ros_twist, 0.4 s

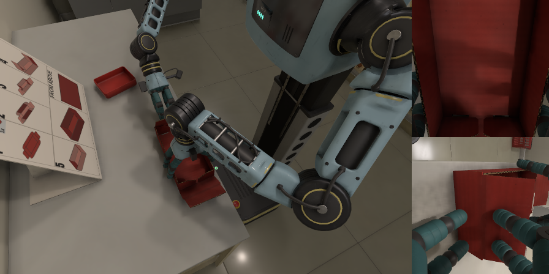R 383 -81 61, 0 76 -65, 1 65 76, 25, tips 19 -21 131, 19 21 131, -19 20 131, -19 -21 131. L 383 91 38, 0 0 -100, -100 1 0, 112, tips 18 68 130, 19 -65 131, -19 -65 131, -19 67 130. Base. Camera 483 386 633, -26 -49 -83, -90 43 3

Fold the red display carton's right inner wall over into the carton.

right_twist: {linear: {x: -0.001, y: 0.034, z: -0.013}, angular: {x: -0.19, y: 0.00, z: -0.01}}
right_gripper: {position: 0.026}
right_thumb: {thumb_x: 0.000, thumb_y: 0.000, thumb_z: 0.000}
right_index: {index_x: 0.000, index_y: 0.000, index_z: 0.000}
right_middle: {middle_x: 0.000, middle_y: 0.000, middle_z: 0.000}
right_ring: {ring_x: 0.000, ring_y: 0.000, ring_z: 0.000}
left_twist: {linear: {x: 0.000, y: 0.000, z: 0.000}, angular: {x: 0.00, y: 0.00, z: 0.00}}
left_gripper: {position: 0.101}
left_thumb: {thumb_x: 0.000, thumb_y: 0.000, thumb_z: 0.000}
left_index: {index_x: 0.000, index_y: 0.000, index_z: 0.000}
left_middle: {middle_x: 0.000, middle_y: 0.003, middle_z: 0.000}
left_ring: {ring_x: 0.000, ring_y: 0.000, ring_z: 0.000}
cmd_vel: {linear: {x: 0.000, y: 0.000}, angular: {z: 0.000}}
